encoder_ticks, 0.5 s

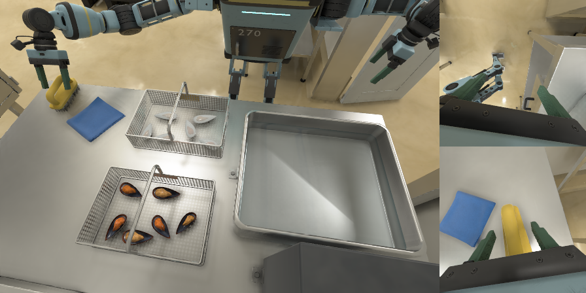R joints 51 70 15 65 73 -85 -32, 485 -730 973, 57 4 -82, 7 -100 0, 75. L joints 135 107 -87 134 -68 102 -69, 265 419 995, -4 -22 -98, 98 -19 0, 110. Torso joints 391. Camera 987 -37 1514, -52 -9 -85, -15 99 -1
2624,2842,2224,2788,2880,1079,1679,75,3580,3262,1058,3575,1279,3213,1264,110,391

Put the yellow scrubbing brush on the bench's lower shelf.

2644,2829,2197,2773,2870,1096,1672,35,3580,3262,1058,3575,1279,3213,1264,110,391
